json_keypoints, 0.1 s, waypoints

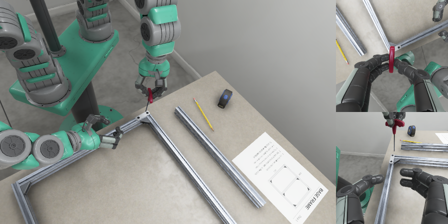R 435 -353 119, 37 78 -50, 91 -43 0, 30, tips 0 -24 129, 12 23 131, -12 23 130. L 509 -220 177, -3 -11 -99, -89 -45 8, 4, tips 0 10 145, 12 -11 146, -12 -11 146. Camera 652 -673 786, -9 55 -83, 94 31 11
{"right": {"points": [391.1, -446.6, 179.5, 412.6, -342.2, 119.0, 457.9, -363.4, 119.1], "thumb": [0.0, -23.9, 129.4], "index": [11.5, 23.2, 130.6], "middle": [-11.5, 23.3, 130.3]}, "left": {"points": [513.0, -207.2, 296.7, 498.4, -225.6, 178.4, 520.0, -214.6, 176.5], "thumb": [0.0, 10.1, 144.7], "index": [11.5, -11.5, 146.4], "middle": [-11.5, -11.3, 146.3]}}

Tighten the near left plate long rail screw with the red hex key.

{"right": {"points": [390.5, -446.2, 179.8, 412.0, -341.7, 119.3, 457.5, -363.1, 119.4], "index": [11.5, 23.3, 130.5], "middle": [-11.5, 23.4, 130.2]}, "left": {"points": [499.1, -212.4, 285.4, 492.8, -215.0, 165.2, 511.8, -208.7, 165.7], "thumb": [0.0, -19.0, 126.6], "index": [11.5, 14.1, 132.9], "middle": [-11.5, 13.0, 133.8]}}
